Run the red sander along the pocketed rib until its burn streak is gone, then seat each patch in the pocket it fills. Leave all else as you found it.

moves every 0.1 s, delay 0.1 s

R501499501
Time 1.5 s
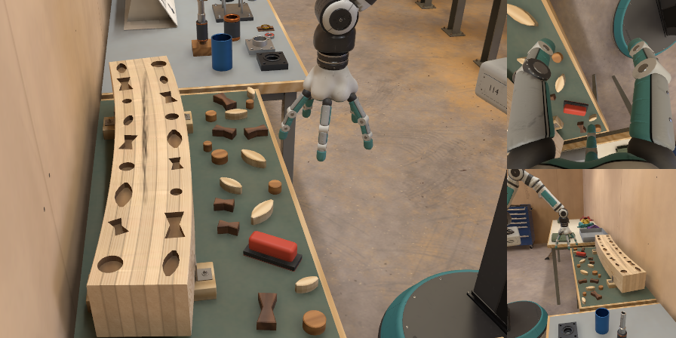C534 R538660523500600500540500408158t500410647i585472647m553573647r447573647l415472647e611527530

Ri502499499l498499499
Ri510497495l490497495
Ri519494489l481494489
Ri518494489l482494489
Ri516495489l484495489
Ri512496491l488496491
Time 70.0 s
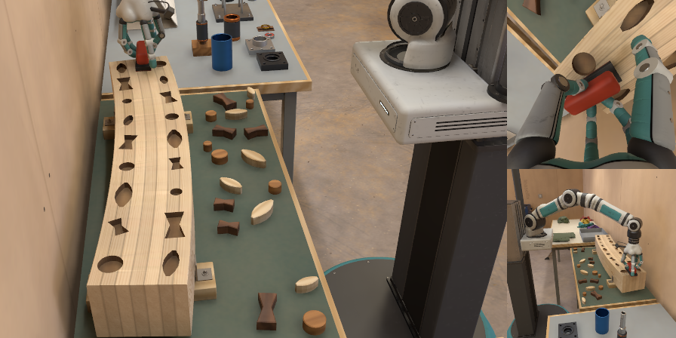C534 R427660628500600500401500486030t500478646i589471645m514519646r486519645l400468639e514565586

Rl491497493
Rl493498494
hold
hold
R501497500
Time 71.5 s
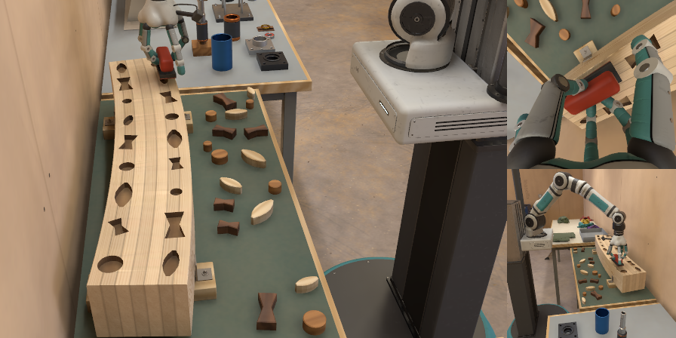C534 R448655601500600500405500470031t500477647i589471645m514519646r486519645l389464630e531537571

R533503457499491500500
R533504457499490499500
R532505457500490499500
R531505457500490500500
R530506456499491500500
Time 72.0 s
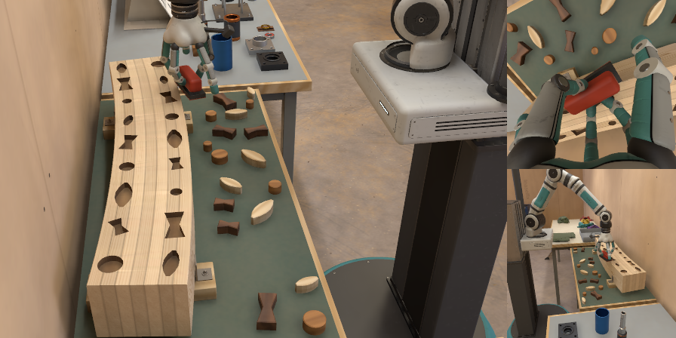C534 R465658578499600501411500454031t500477647i589471645m514519646r486519645l389464630e542528560

R529507456499491499500
R528508455500490499500
R527508455500490500500
R526509455499491500500
R525510455499491500500
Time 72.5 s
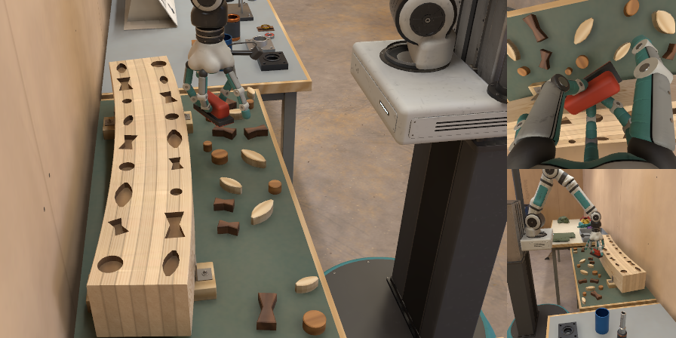C534 R480662554499600501421500439030t500477647i589471645m514519646r486519645l389464630e549524551

R524511454499490500500
R523511453499490500500
R521512453499491499500
R520513454499491499500
R519514454499490500500
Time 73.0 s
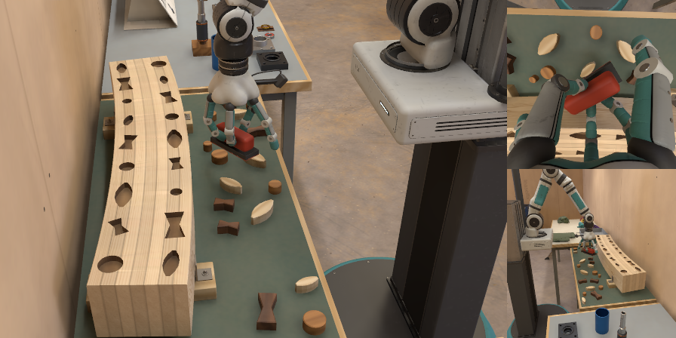C534 R492669528500600501433500426030t500477647i589471645m514519646r486519645l389464630e550524542

R519515453499490500500
R517516452499491500500
R516517453499491500500
R516518454499490500500
R517520455499490500500
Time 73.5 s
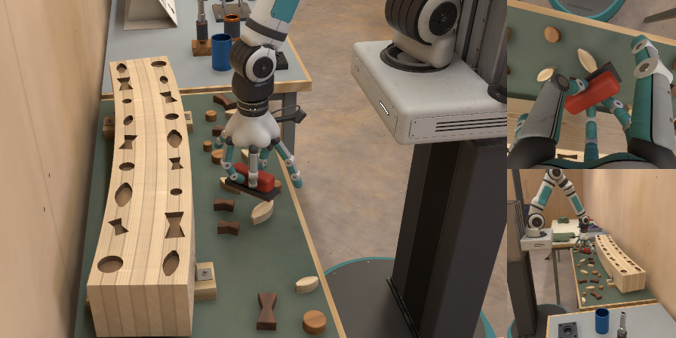C534 R501678503500600501447500415030t500477647i589471645m514519646r486519645l389464630e547529528

R516522455499491500500
R514526458499493500500
R512528463499495500500
R509527475499497500500
R505523487
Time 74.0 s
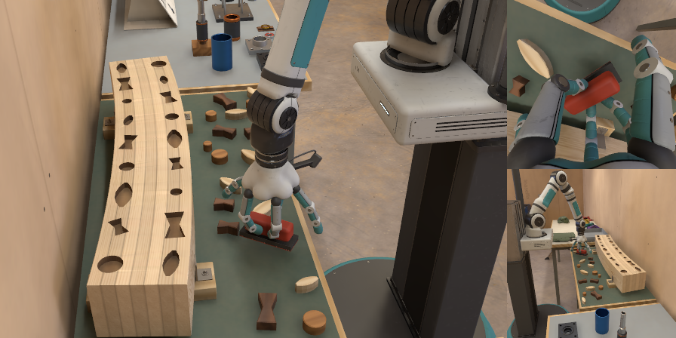C534 R509692480499600501459500409030t500477647i589471645m514519646r486519645l389464630e542539511

R502515496
R500508499
hold
hold
Rt500520489m496484492r506487493
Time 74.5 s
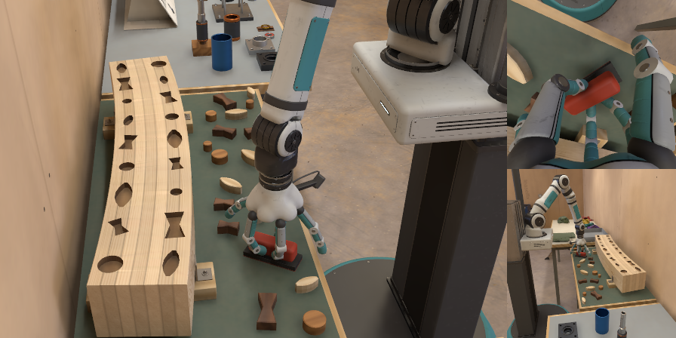C534 R510697478500600500460500409030t500477646i589471645m513519645r486519645l389464630e541542508

Rt500507497m499494498r501495498
R500503501500500500500t500499500m500501500r499500500
Rr499500500
Rm501501500r499501500
R501501502t500500499
Rt500498499m503502500r498502500
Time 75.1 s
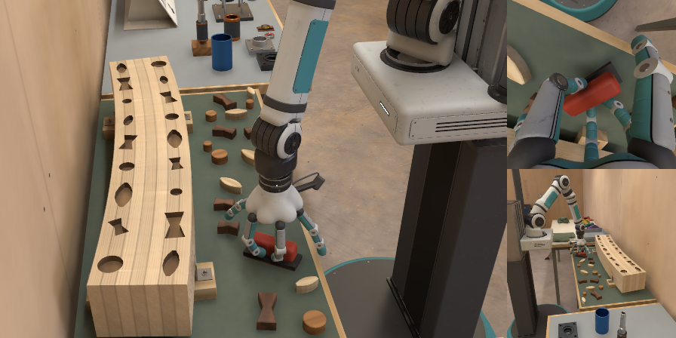C534 R510698478500600501460500409035t500475647i589471645m514521646r485520646l389464630e540543508

Rt500492499i508497496m506506500r495506500
Rt500491500i513496492m507508501r493509501l499500500
Rt500494501i516495490m504505501r496506501l500500501
Ri513496491r499502501l500500501
Ri511496492l499500500
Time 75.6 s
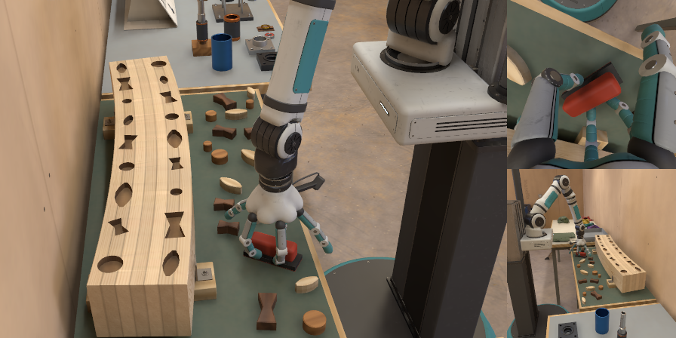C534 R510698478500600500460500409053t500466647i605466636m520527646r480528646l388464630e540543508

Rt500501500i507497494
Ri505498496
R500498501
R500492501
R501484501i501500499
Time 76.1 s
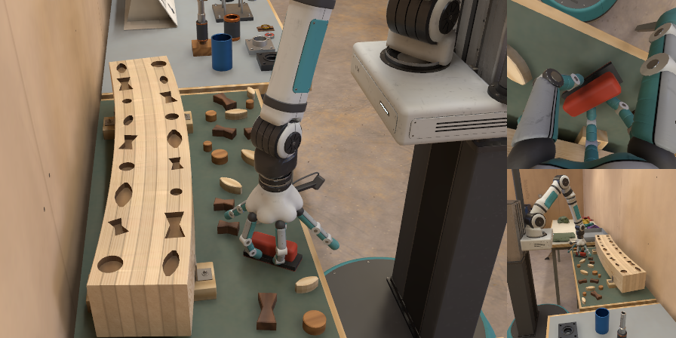C534 R510697478500600500460500409051t500467647i611464631m520528647r480527647l388464630e541542509

R501480501
R501478501
R500476500
R501474500
R501471501
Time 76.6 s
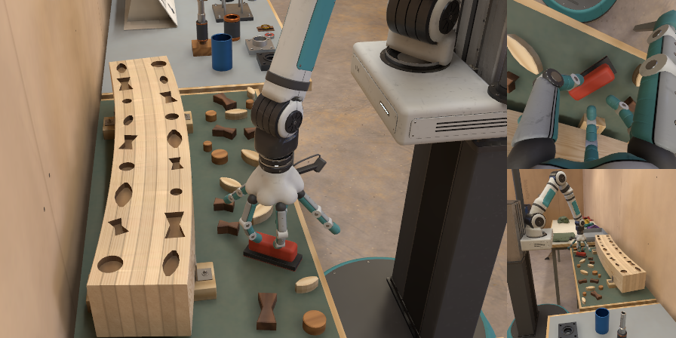C534 R510685478499600500460500409051t500467647i611464631m520528647r480527647l388464630e547534515

R501472501
R500487501
R500506501
R500522501
R500528501
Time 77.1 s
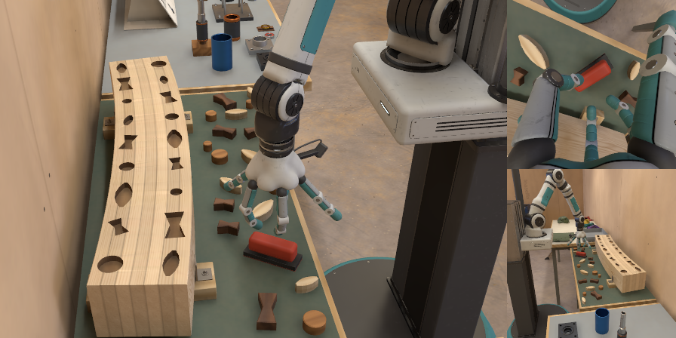C534 R510683478500600500460500409051t500467647i611464631m520528647r480527647l388464630e548533516

R501523501
R501514501
R501506501
hold
hold
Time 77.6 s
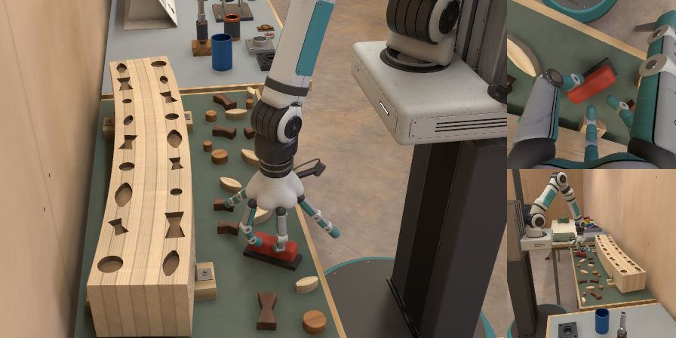C534 R510690478500600500460500409051t500467647i611464631m520528647r480527647l388464630e544538512

hold
R501508501500501500500t500504500m498497500r502497500
R501516501500502500500t500506500m497496500r503496500
R500515500t500506500m497496500r503496500
R500509501t500506500m497496500r503496500
Rt500506500m497496500r503496500
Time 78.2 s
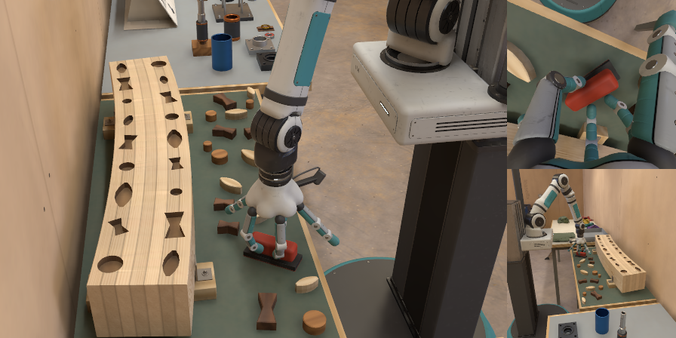C534 R509696478500600501458500409041t500473647i611464631m517524647r483523647l388464630e541541509

R501500501t500506500m497496500r503496500
Rt500500499m497496500r503496500
Rt500503499m499499499r501498499
Rt500512494i500500499m495492496r506492495l501500501
Rt500522488i497501502m491486491r510486490l504501503
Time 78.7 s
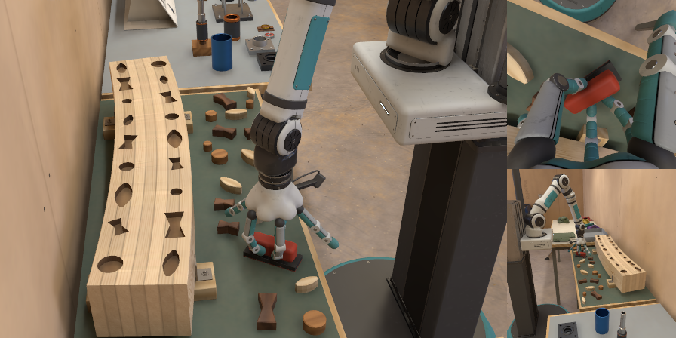C534 R510696478500600501458500409034t500476647i611464631m515521647r485521647l388464630e541542509

Rt500527484i495502504m487481488r513481488l507502506
R501499501i495502504l506502505
Rt500525485i497501503m489482489r510481489l506502505
R501498501t500524485i498500501l506502505
R500492501l506502504
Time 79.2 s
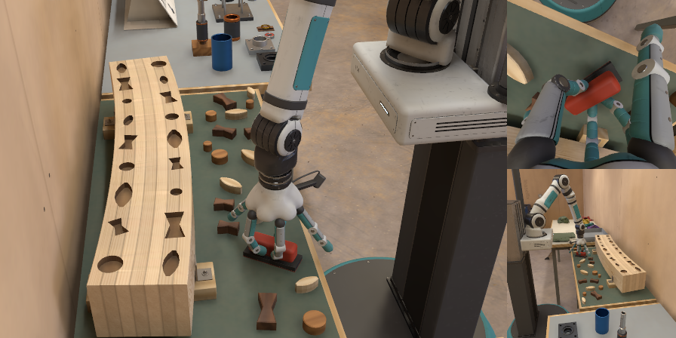C534 R510697478500600501458500409031t500478646i601467639m513520646r487520646l396467637e541542509

R499484501i498500501r510480488l505501504
R494471499i496502503
R488460497500503500500i495502503m490481488l504501502
R480454494500512500500l502501501
R474454492500521500500
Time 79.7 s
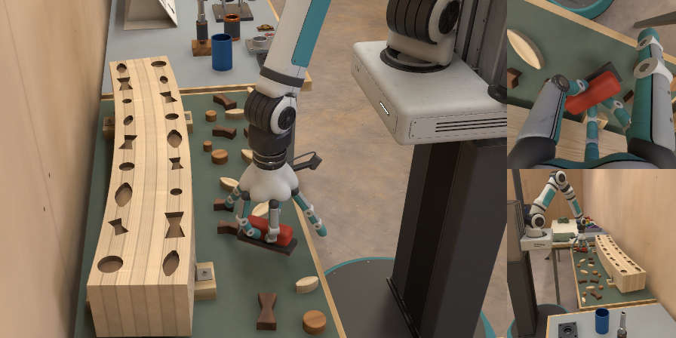C534 R505681477500600500451500413031t500478646i595469643m513520646r487520646l404469642e547534516

R469456490500525500500i498501501m491481489l503501502
R467458489500526500500i497501501
R463461489500526500500
R460465488500526500500i497501501r509480489l501500500
R457471487500525500500i497501501
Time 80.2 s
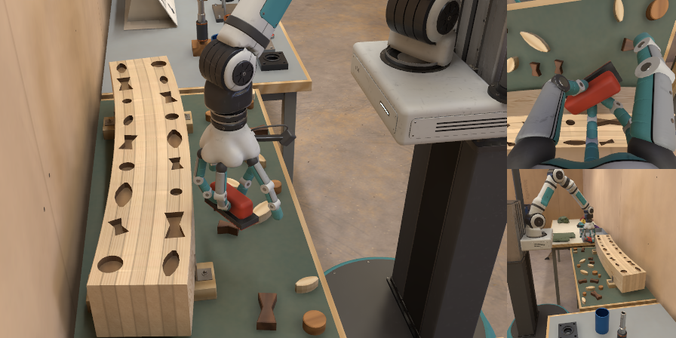C534 R485659470500600501416500445031t500478646i592470644m513520646r487520646l406470644e546532520

R454478486500525500500
R451485486499526501500l502501501
R450493486499524501500
R454502487500515501500
R460510489500506501500m492480489r509479488l503501501
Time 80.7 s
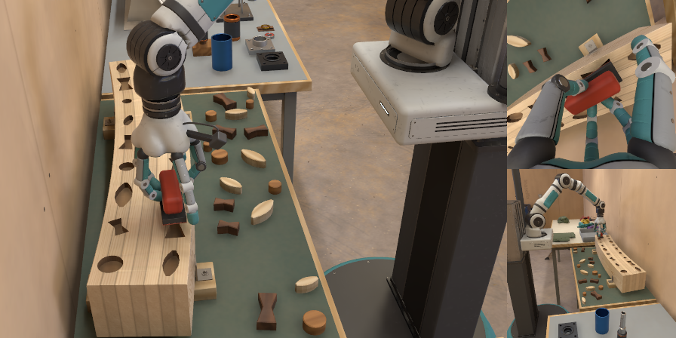C534 R459653462500600500401500484031t500478646i589471645m513520646r487520646l408470644e533544515

R475513493
R490513498
R499507500
R500501501
hold
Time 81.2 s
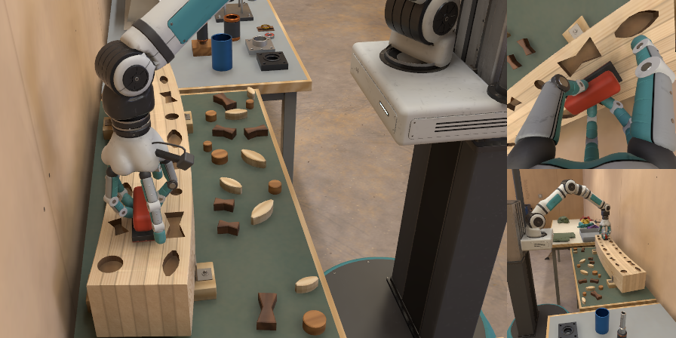C534 R452659460500600500401500485031t500478646i589471645m513520646r487520646l411471645e528551512

Rm492480489r508479489
R501499501
R501502501
R501505501
R501505501
R502504502
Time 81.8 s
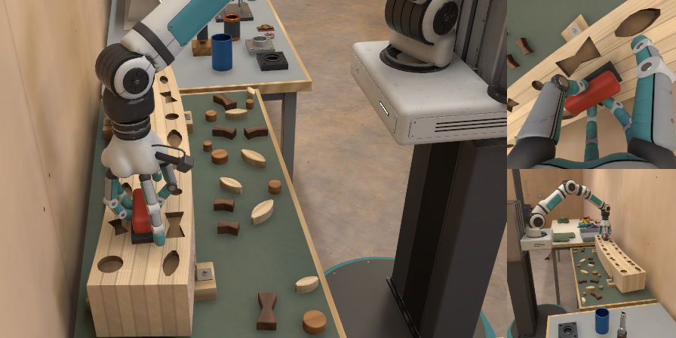C534 R452660460499600500401499485031t500478646i589471645m513520646r487520646l411471645e527551512

R501504506
R500504512m493479489r507478488
R498504522
R497504530
R497504537
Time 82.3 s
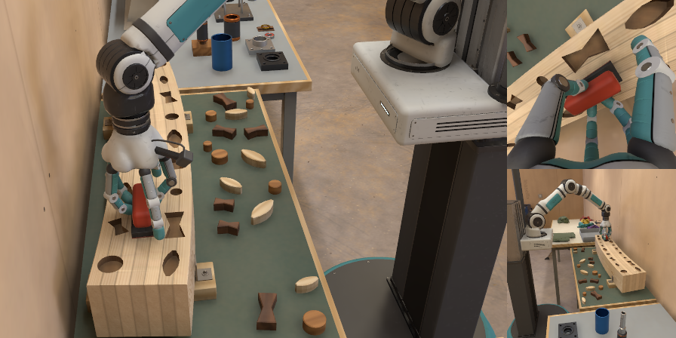C534 R451660467499600500401499485030t500478646i589471645m514520646r487520646l411471645e527549515

R496504542
R496504545
R495504545
R496504544
R496504544
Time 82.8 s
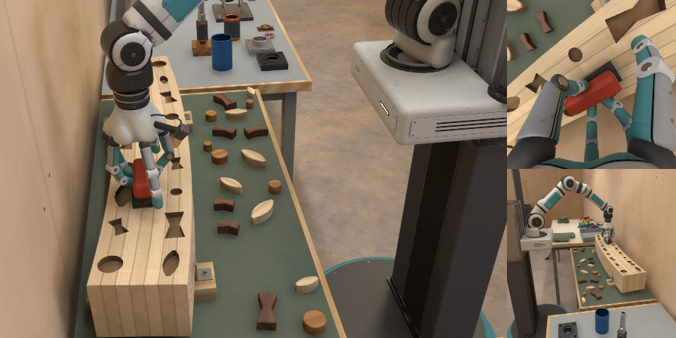C534 R448660488499600500401499485030t500478646i589471645m514519646r487520646l411471645e527544525

R496504545m494479489r506479489
R495504545
R495504544
R496504544
R496504544
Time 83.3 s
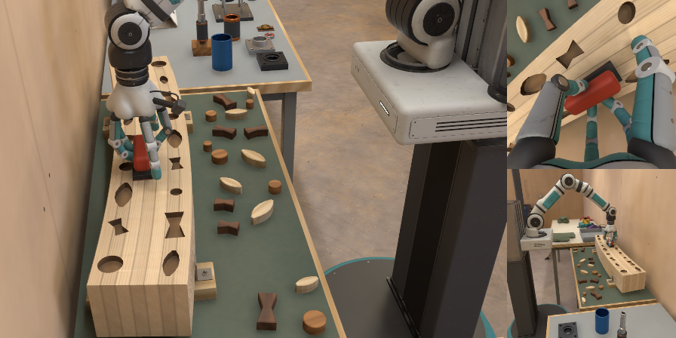C534 R444660511500600500401499485030t500478646i589471645m514519646r487520646l411471645e526541535

R496504545
R496504545
R496504544
R496504544r505478489
R496504544
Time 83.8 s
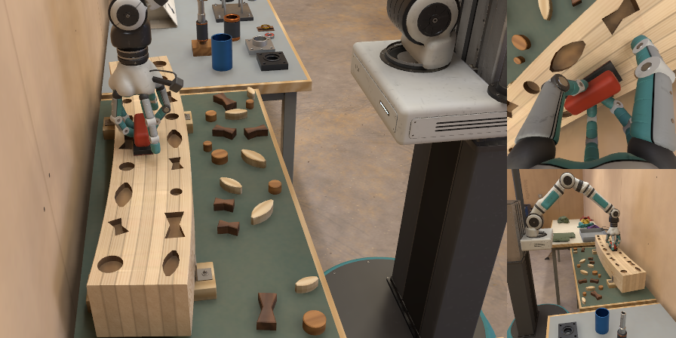C534 R441660533499600500401499485030t500478646i589471645m514519646r487519646l411471645e525541544

R496504544
R496504544
R496504545
R496504544
R496504544
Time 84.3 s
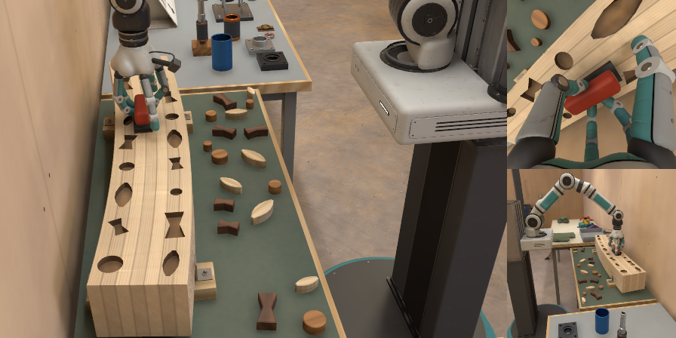C534 R438660555500600500401500485030t500478646i589471645m514519646r487519646l411471645e523542553

R495504544
R495503546m487483489r511482489
R496504544
R496504543
R496504543
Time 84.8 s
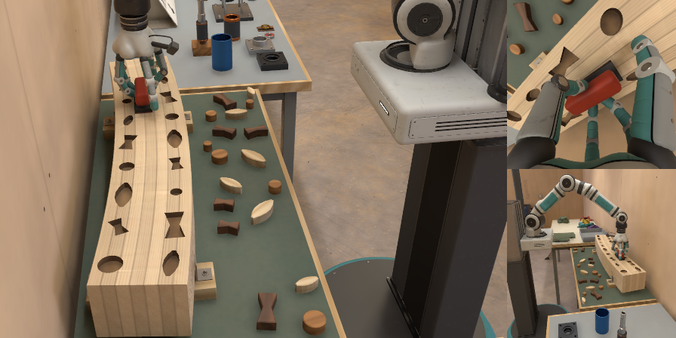C534 R434660577500600500401500485030t500478646i589471645m513520645r489520645l411471645e521545563

R496504544500501500500
R496504544
R496504543m490481489r508480489
R496504543
R496504543
